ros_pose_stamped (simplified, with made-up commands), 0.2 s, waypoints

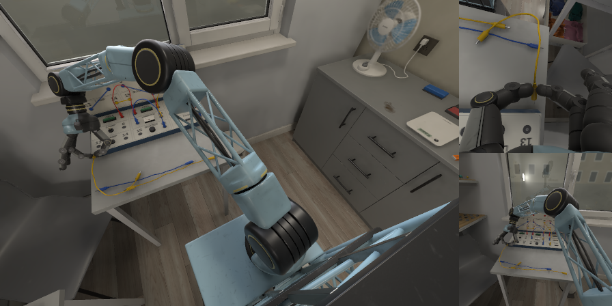R 655 453 69, -54 17 -83, 1 98 19, 4, tips 0 -16 158, 30 95 176, 0 11 160, -30 95 176. Base. Camera 7 170 693, 53 -27 -80, -46 -89 0
pose: {position: {x: 0.6554, y: 0.4533, z: 0.0693}, orientation: {x: 0.020, y: -0.956, z: -0.093, w: 0.279}}
gripper: {position: 0.0037}
thumb: {thumb_x: 0.0000, thumb_y: -0.0158, thumb_z: 0.1582}
index: {index_x: 0.0303, index_y: 0.0949, index_z: 0.1759}
middle: {middle_x: 0.0000, middle_y: 0.0112, middle_z: 0.1604}
ring: {ring_x: -0.0303, ring_y: 0.0952, ring_z: 0.1760}
base: {forward: 0.0000, left: 0.0000, turn_left: 0.000}

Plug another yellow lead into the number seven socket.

pose: {position: {x: 0.6754, y: 0.4493, z: 0.0481}, orientation: {x: 0.013, y: -0.948, z: -0.106, w: 0.300}}
gripper: {position: 0.0000}
thumb: {thumb_x: 0.0000, thumb_y: -0.0081, thumb_z: 0.1540}
index: {index_x: 0.0303, index_y: 0.0952, index_z: 0.1756}
middle: {middle_x: 0.0000, middle_y: -0.0004, middle_z: 0.1538}
ring: {ring_x: -0.0303, ring_y: 0.0951, ring_z: 0.1762}
base: {forward: 0.0003, left: 0.0000, turn_left: -0.001}
